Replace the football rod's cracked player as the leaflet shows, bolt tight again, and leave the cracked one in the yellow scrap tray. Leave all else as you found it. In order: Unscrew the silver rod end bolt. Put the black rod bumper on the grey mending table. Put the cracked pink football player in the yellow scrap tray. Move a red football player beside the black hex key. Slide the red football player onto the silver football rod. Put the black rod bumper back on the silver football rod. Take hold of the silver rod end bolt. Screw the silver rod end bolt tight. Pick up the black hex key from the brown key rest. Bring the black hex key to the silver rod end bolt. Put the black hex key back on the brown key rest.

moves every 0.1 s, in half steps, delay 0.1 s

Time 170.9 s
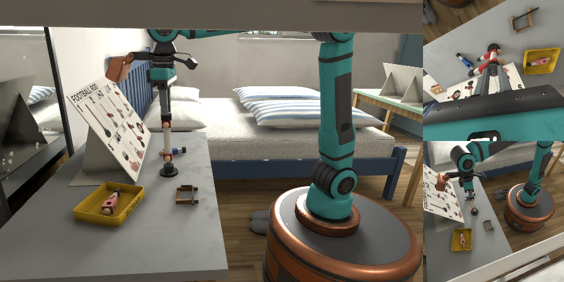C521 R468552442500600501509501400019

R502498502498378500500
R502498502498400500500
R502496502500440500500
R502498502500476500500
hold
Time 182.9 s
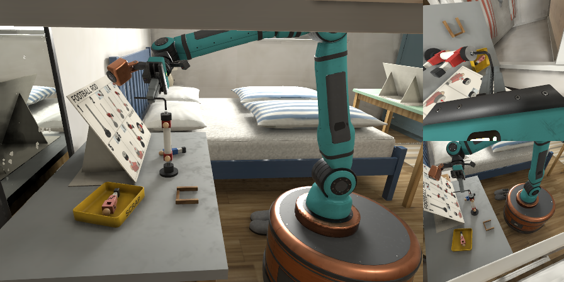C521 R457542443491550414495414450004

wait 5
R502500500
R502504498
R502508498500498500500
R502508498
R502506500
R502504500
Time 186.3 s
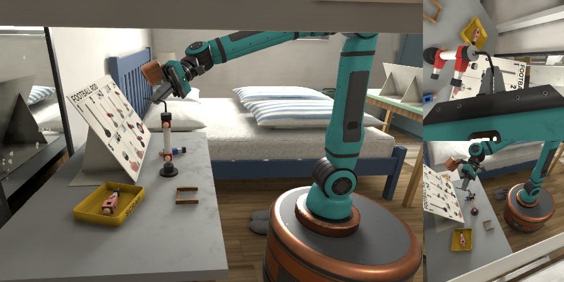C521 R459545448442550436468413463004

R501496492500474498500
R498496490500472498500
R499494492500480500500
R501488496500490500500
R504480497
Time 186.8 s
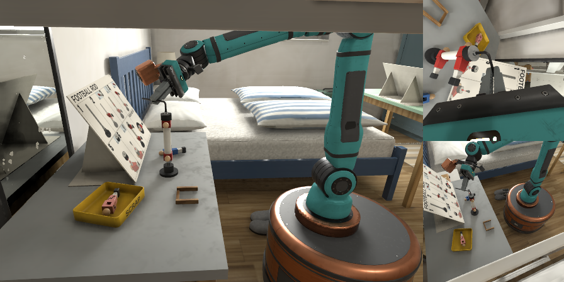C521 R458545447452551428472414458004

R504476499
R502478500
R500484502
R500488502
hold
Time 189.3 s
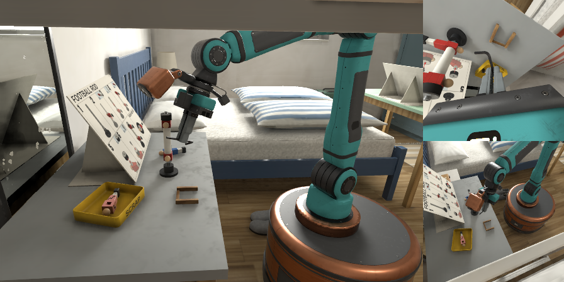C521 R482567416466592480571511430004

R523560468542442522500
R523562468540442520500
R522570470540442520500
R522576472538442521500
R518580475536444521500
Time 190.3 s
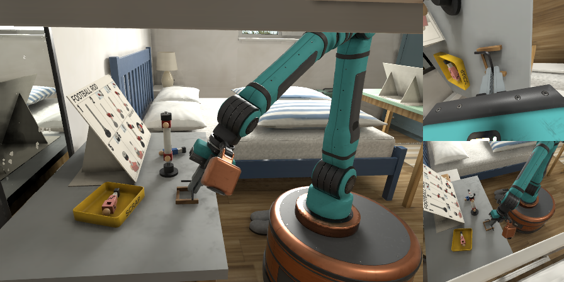C521 R489597406450586493586550506004

R502512502
R502504502500500500514
R502498502500500500508
hold
hold
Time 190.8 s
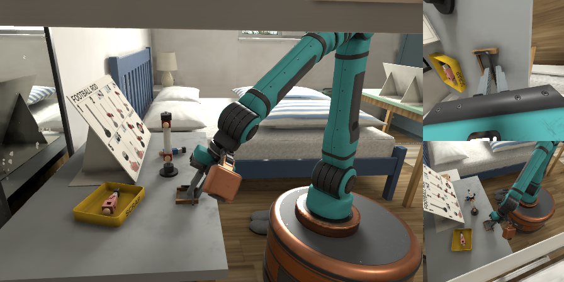C521 R489599406450586494586550506012

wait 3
R512476502
R525452502500500500540
R536414500500500500540
R538390500500500500540
R532370499500500500540
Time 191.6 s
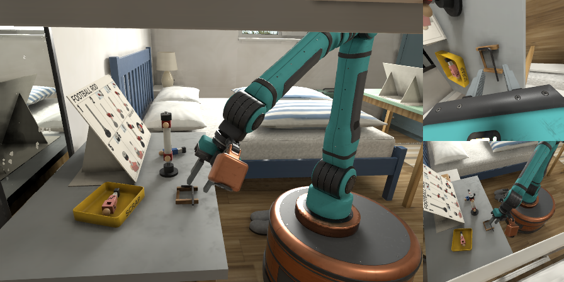C521 R493587406450586494586550506058

R525368502500500500540
R514384502500500500531
R508410501
R502448500
hold
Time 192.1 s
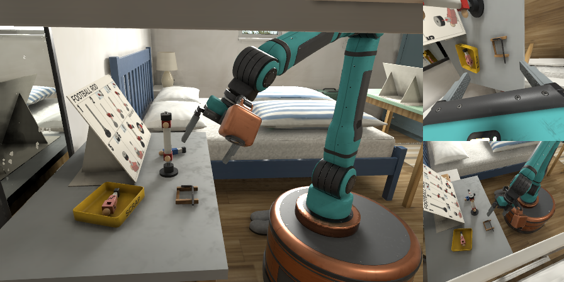C521 R497565406450586494586550506110

R502492502
hold
hold
hold
hold
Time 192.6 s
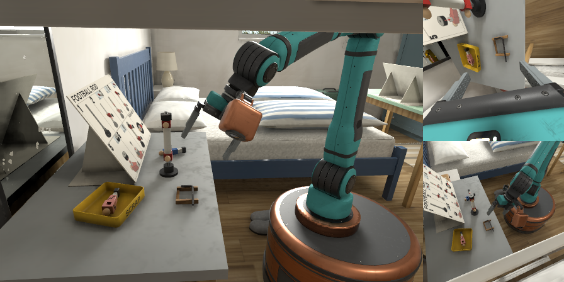C521 R497564406450586494586550506110

hold
hold
hold
hold
hold
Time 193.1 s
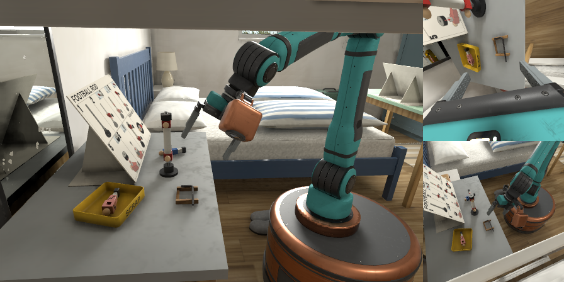C521 R497564406450586494586550506110

hold
hold
hold
hold
hold
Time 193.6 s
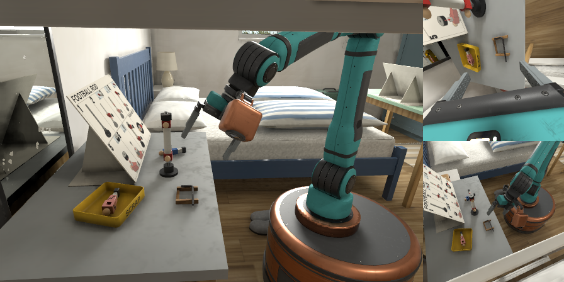C521 R497564406450586494586550506110

done
